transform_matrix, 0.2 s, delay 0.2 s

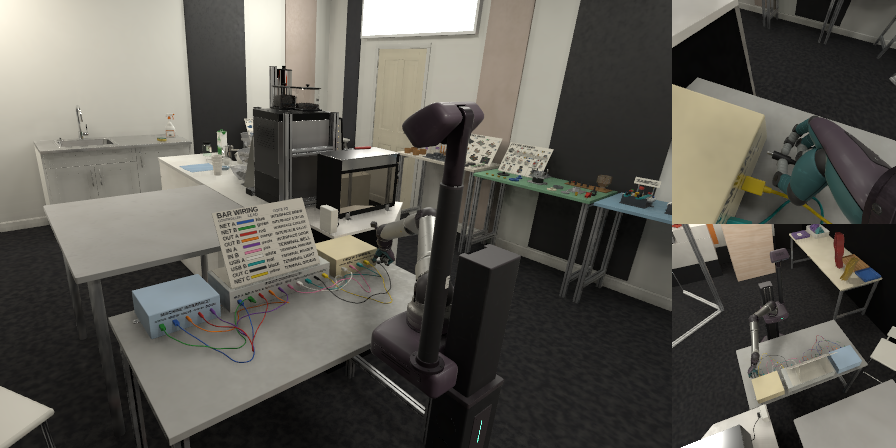R 691 -393 37, 42 22 -88, -3 -96 -26, 1, tips 19 35 106, 19 55 109, 7 45 62, -10 44 55, -22 42 50. Base. Camera -609 924 901, 73 -59 -34, -62 -79 4
matrix: 0.905 -0.030 0.425 0.691 -0.138 -0.965 0.225 -0.393 0.403 -0.262 -0.877 0.037; gripper: 0.001; thumb: 0.019 0.035 0.106; index: 0.019 0.055 0.109; middle: 0.007 0.045 0.062; ring: -0.010 0.044 0.055; little: -0.022 0.042 0.050
base: 0.000 0.000 0.000

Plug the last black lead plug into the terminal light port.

matrix: 0.919 0.015 0.395 0.705 -0.089 -0.966 0.243 -0.392 0.385 -0.259 -0.886 0.039; gripper: 0.000; thumb: 0.019 0.043 0.102; index: 0.021 0.046 0.103
